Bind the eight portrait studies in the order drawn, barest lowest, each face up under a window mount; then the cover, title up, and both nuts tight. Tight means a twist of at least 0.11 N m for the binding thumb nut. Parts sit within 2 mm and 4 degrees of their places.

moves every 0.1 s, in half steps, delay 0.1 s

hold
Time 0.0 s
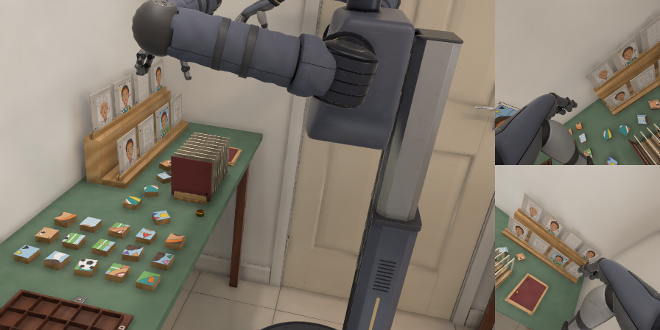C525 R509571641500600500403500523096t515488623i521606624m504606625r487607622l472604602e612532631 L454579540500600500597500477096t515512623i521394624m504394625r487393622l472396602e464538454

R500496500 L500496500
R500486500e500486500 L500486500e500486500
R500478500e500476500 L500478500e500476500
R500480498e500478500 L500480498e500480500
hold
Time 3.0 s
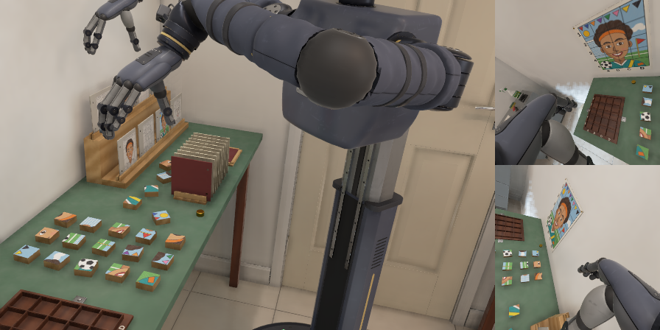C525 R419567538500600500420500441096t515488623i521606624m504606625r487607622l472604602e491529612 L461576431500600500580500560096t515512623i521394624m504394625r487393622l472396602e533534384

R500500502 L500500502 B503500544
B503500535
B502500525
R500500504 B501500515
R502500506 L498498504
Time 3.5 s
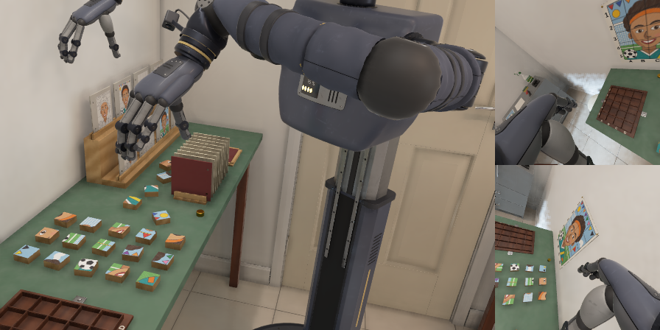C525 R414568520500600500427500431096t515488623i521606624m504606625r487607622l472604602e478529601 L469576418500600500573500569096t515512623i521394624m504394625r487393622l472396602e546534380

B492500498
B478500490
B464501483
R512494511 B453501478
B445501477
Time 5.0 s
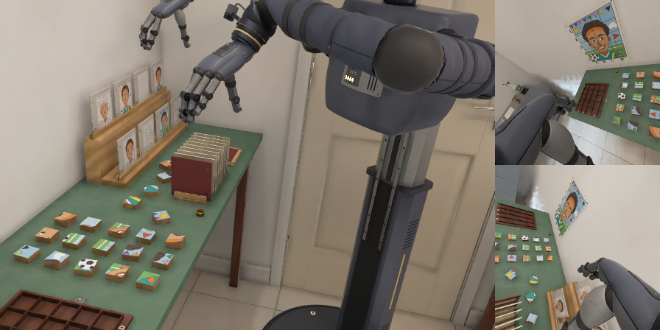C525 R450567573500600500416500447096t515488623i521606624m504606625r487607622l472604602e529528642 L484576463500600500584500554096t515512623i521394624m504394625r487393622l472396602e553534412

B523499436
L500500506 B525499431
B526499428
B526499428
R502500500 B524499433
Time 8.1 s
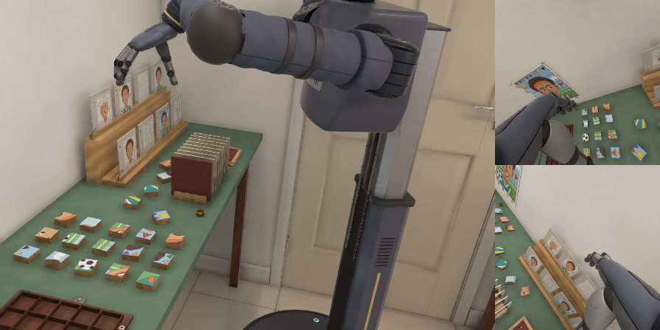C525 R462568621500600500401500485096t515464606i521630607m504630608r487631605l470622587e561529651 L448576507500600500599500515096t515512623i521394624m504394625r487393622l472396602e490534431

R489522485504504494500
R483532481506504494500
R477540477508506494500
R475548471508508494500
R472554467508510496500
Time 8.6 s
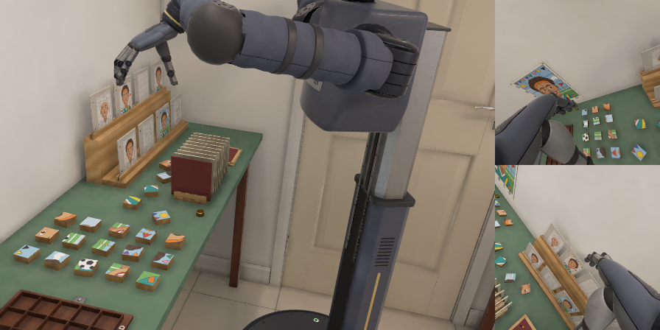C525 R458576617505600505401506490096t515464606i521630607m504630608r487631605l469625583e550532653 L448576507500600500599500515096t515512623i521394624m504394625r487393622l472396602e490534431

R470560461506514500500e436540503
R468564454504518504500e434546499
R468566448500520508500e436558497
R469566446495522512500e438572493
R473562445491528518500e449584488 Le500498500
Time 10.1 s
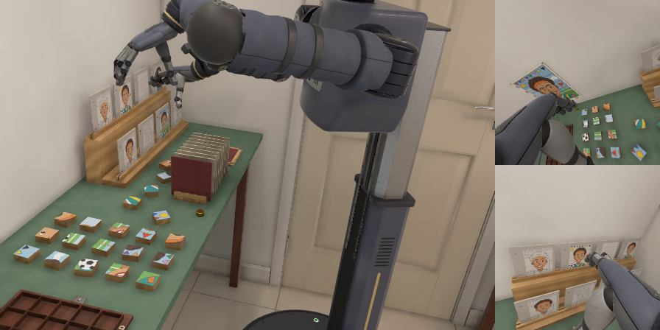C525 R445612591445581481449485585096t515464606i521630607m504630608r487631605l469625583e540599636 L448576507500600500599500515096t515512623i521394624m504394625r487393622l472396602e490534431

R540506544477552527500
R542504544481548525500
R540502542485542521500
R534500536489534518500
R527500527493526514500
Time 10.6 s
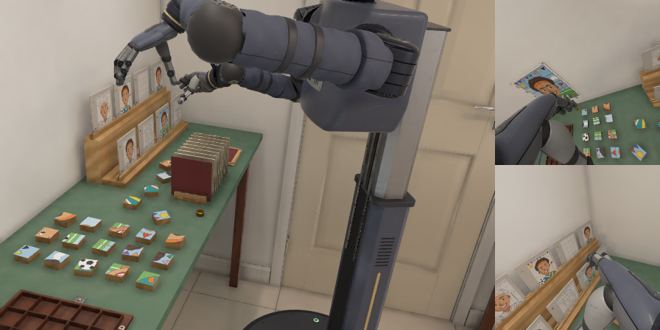C525 R455612604422562497494497600096t515464606i521630607m504630608r487631605l469625583e555609627 L449576507500600500599500515096t515512623i521394624m504394625r487393622l472396602e490534431

R519500517496518510500
R510500508
hold
R500500500
R500500500500502500500
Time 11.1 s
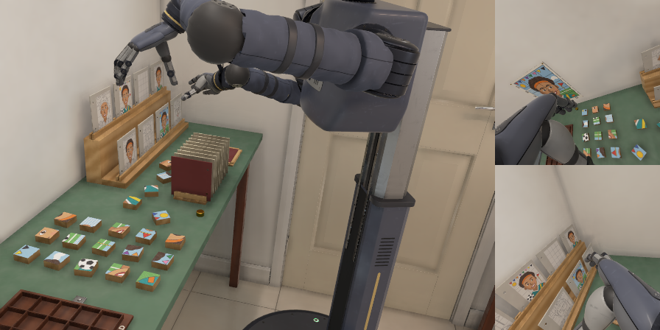C525 R459612607418558503504500600096t515464606i521630607m504630608r487631605l469625583e558610625 L448576507500600500599500515096t515512623i521394624m504394625r487393622l472396602e490534431

hold
R496502506500500502500t500504505i500494505m500495504r500494505l501497504
R483504519502502508500
R470508537503504514500t500510508i500494505m500490508r500494505l502492509e502492508
R459510552503506518500t500504503i500494505m500496504r500495504l501496504e500492510
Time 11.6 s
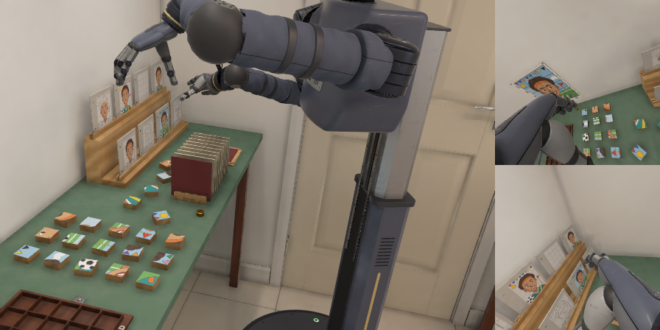C525 R456612610416554506506500600096t515467611i521625612m504626612r487626609l470622587e559610625 L449576507500600500599500515096t515512623i521394624m504394625r487393622l472396602e490534431

R455512560503508520500i500494505m500496504r500495504l501496504e496498504
R451512562503510522500t500501500i500496503m500497502r500496503l501498502e492502498
R449512562503510524500e489512487
R449510562503508524500t500502502e488530465
R451512562505508522500t500502501e485544445
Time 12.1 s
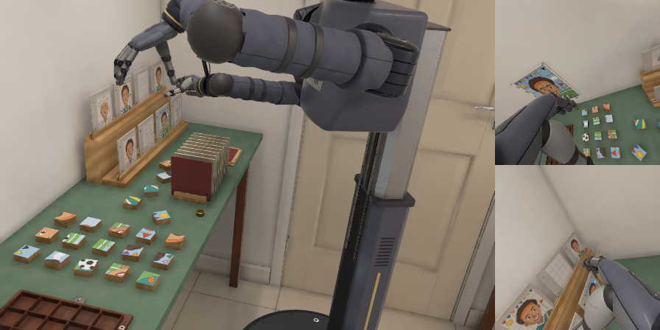C525 R442615627408536513514499599096t515472614i521619617m504619617r487620614l472616593e556612622 L448576507500600500599500515096t515512623i521394624m504394625r487393622l472396602e490534431

R451512564505510522500t500501501e477546437
R451512564503510524500i500499500e465544432
R449512562503510524500i500499500e455538432
R453512556503508522500t500501500i500500499e447532435
R460510546503506518500i500501500e449522445
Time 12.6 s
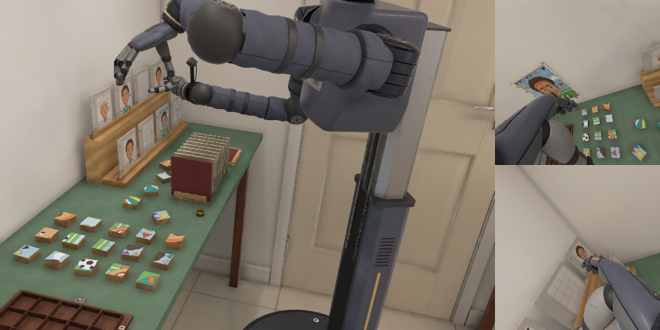C525 R428617645404515522522499598096t515474615i521618617m504619617r487620614l472616593e546623606 L448575507500600500599500515096t515512623i521394624m504394625r487393622l472396602e490534431

R472508533501506512500e458514460
R487502515
R498500502500502502500
R500498500
hold
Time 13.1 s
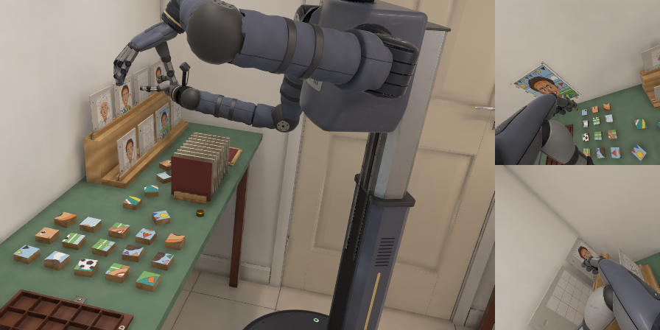C525 R424619651403507525525500597096t515475615i521619617m504619617r487620614l472616593e541624601 L448576507500600500599500515096t515512623i521394624m504394625r487393622l472396602e490534431

hold
R484502503e481502485
R468506506e461504472
R464508508e455504468
R466506506e459502470
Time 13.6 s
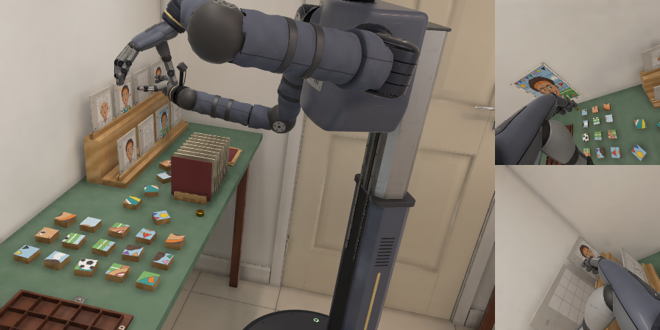C525 R419619652403507525525500597096t515475615i521619617m504619617r487620614l472616593e534625596 L449576507500600500599500515096t515512623i521394624m504394625r487393622l472396602e490534431

R474504505e467498480
R482502503
R490500502
R498500502
hold
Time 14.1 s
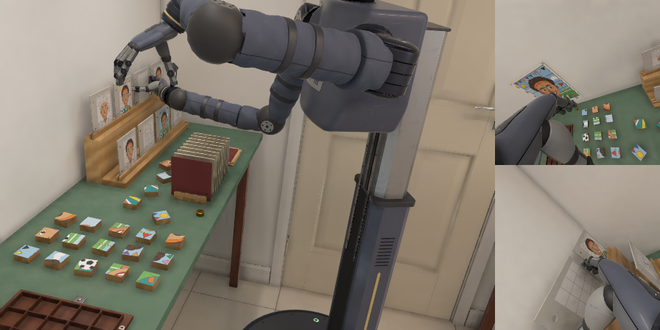C525 R413620653404507525525500597096t515475615i521619617m504619617r487620614l472616593e529624593 L448576507500600500599500515096t515512623i521394624m504394625r487393622l472396602e490534431

Rt500501502i500494504m500496503r500496503l500496504
Rt500504503i500493504r500495503l500495504
Ri500493504m500495503r500495503l500495504
Rt500501501i500498501m500495503r500495503l500495503
Rt500499499m500495503r500496503l500495504
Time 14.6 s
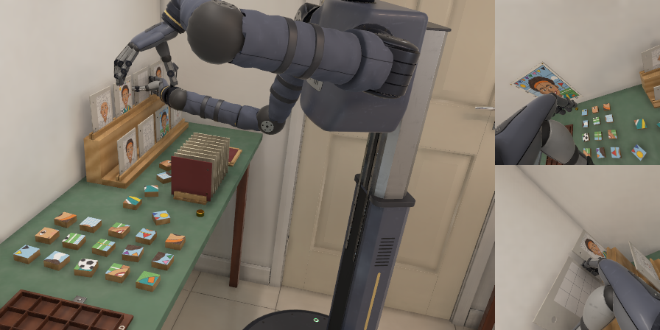C525 R414620653404507525525500597096t515476617i521615619m504613621r488614617l472610598e529624594 L449576507500600500599500515096t515512623i521394624m504394625r487393622l472396602e490534431

Rm500496503r500496503l500495504
R498500498m500495503r500500499l500496503
Rt500505503i500496502m500500499r500498501
Rt500510505i500494503m500500499
Rt500513505i500492503m500499499r500498501
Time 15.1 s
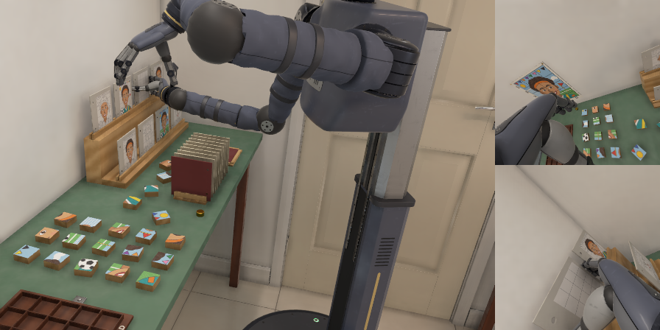C525 R414620653404507525525500597096t515477618i521615620m504611623r488613619l472604602e529624593 L449576507500600500599500515096t515512623i521394624m504394625r487393622l472396602e490534431

R502496498500498502500t500510503i500491503m500497500r500496501
R506492498500500506500i500490504m500496501r500494502
R506480500t500506502m500495501r500495502
R506470500t498506502
R510466498
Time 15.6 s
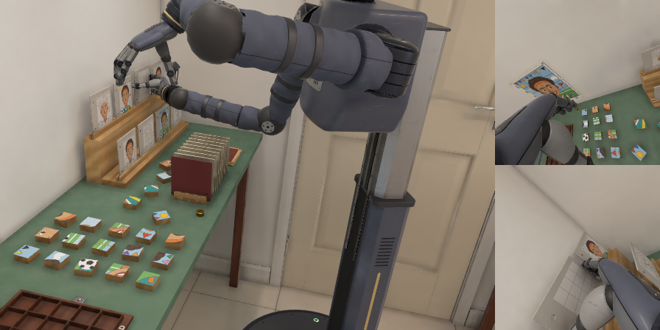C525 R415616653403505525525501597096t516480619i521615619m504611623r487613619l472604602e530625593 L448576507500600500599500515096t515512623i521394624m504394625r487393622l472396602e490534431

R520472495500500498500
R534480492498500492500
R549490490497500486500t496506502
R553506487495500478500e553502519
R553520487493500470500
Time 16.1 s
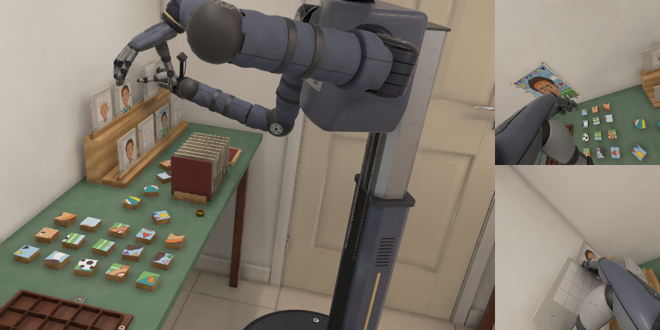C525 R425613650404516525525500597096t515479619i521615620m504611623r487613619l472604602e539626595 L448576507500600500599500515096t515512623i521394624m504394625r487393622l472396602e490534431

R551526486494498466500
R549530486494498466500
R547530486492498466500
R547530486492500464500e529494519
R549530486492500464500e525494519
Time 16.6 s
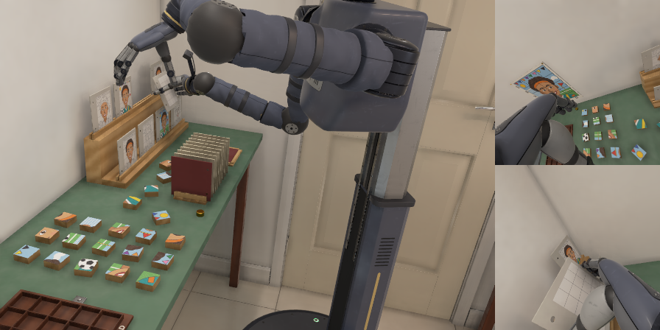C525 R439622646415548522524499597096t514479619i521614620m504611623r487613619l472604602e550625600 L448576507500600500599500515096t515512623i521394624m504394625r487393622l472396602e490534431

R547530486492500466500e521494515
R547530488494500466500
R547530488494500464500t499506501r501495502
R547530486492500464500
R547530486492498466500
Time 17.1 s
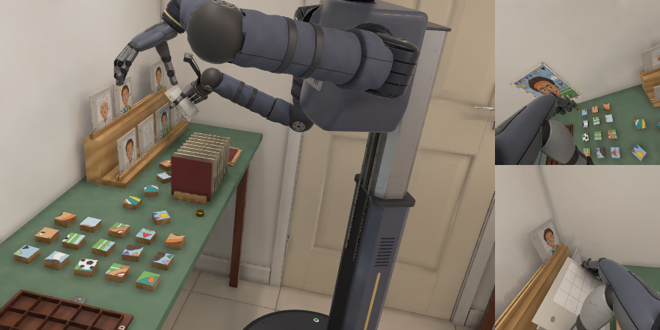C525 R453632643435574518524498597096t515479618i521614620m504611623r488613619l472604602e554624603 L448576507500600500599500515096t515512623i521394624m504394625r487393622l472396602e490534431

R547532488492498466500e509494514
R547532488492500464500e503494516
R545532488492500464500
R545532488492500466500
R545532486492500466500
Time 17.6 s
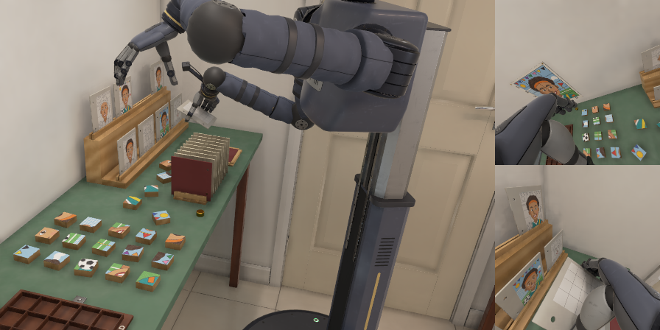C525 R466642639463592511522498597096t515479618i521614620m504610623r488612619l472604602e556623605 L448576507500600500599500515096t515512623i521394624m504394625r487393622l472396602e490534431

R545532486492500464500
R547534488492500464500
R545534488492500466500
R541534488494500468500e502494510
R535534490495498472500
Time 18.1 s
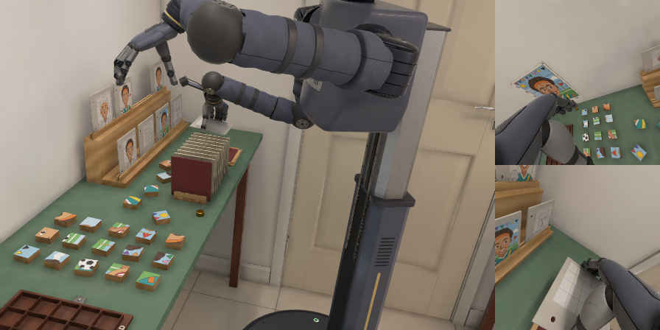C525 R480651635494600504522498598096t515479618i521614620m504610623r488612619l472604602e556622607 L448576507500600500599500515096t515512623i521394624m504394625r487393622l472396602e490534431

R524532493495498480500
R514526497496500490500
hold
hold
R500500500
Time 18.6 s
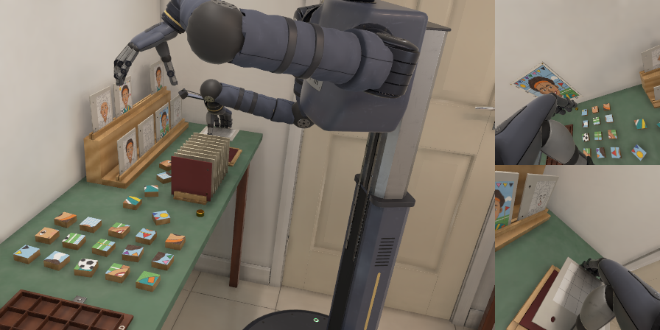C525 R484657634504600502521498598096t515479618i521614620m504610623r488612619l472604602e557622607 L448576507500600500599500515096t515512623i521394624m504394625r487393622l472396602e490534431

hold
R500502500
R500508498502502506500
R502512496504502510500
R504514498504500508500
R502514500
R500514500
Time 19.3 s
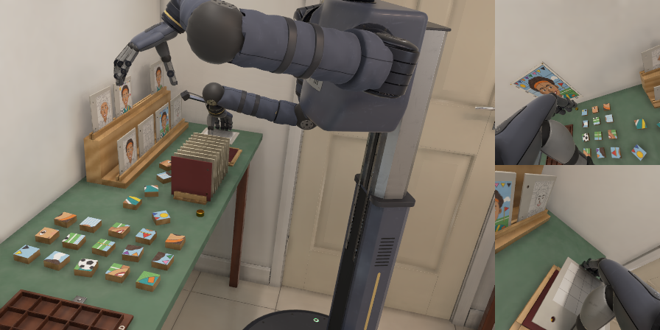C525 R484659634499600504521497598096t515479618i521614620m504610623r488612619l472604602e560622605 L449576507500600500599500515096t515512623i521394624m504394625r487393622l472396602e490534431

R500514500
Rt498505502i499490503m501496501r500495502
R500502500
hold
hold
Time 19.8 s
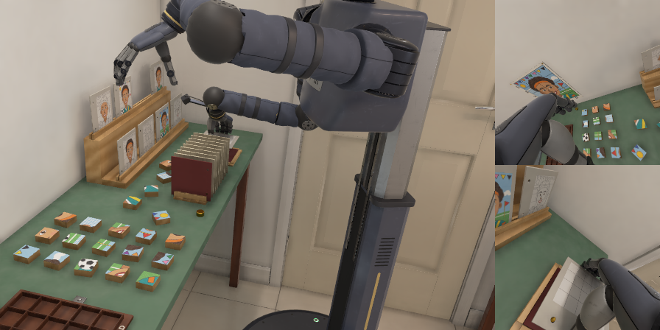C525 R484662634499600503521497598096t515478618i521613620m504610623r488612620l472604602e560623604 L448576507500600500599500515096t515512623i521394624m504394625r487393622l472396602e490534431

R500516500
R500534500
R500542498
R500538500t498505502i500494503m500498501r500496501
R500522500t500502501i500498501m500499500r500499500
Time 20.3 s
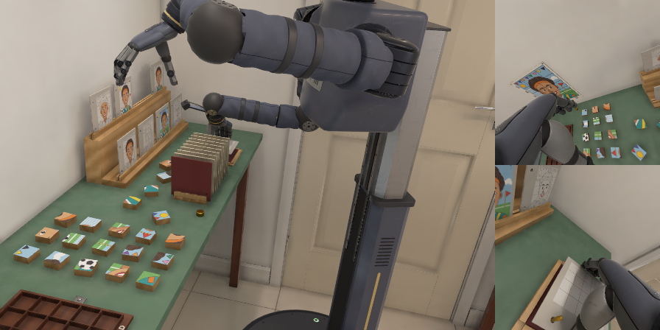C525 R484669634499600504521497598096t515478618i521613620m504610623r488612620l472604602e560623602 L448576507500600500599500515096t515512623i521394624m504394625r487393622l472396602e490534431

R500508498t500499499i500500499m500501499r500501500l500501500
Rt497498498i500501498m500502498r500502499l500502499e500498506
Rt500497498i500503498m500503498r500503498l500504497
R502498500t501496497i500504497m500504497r500504497l500506496
Rt500496497i500505497m500508495r500507494l500510492
